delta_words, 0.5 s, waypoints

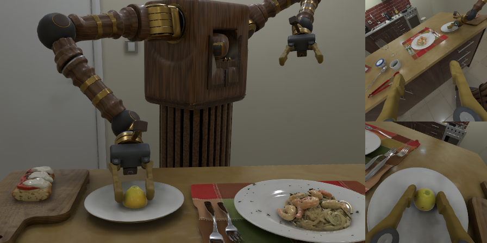R -97 308 736, 19 48 -86, -98 0 -22, 45. L 374 64 1231, -24 49 -84, -94 9 33, 100. Camera 339, 0 21 98, 100 0 0

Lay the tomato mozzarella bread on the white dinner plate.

R right 1 tipaway 0 open 24 L right 0 tipaway 0
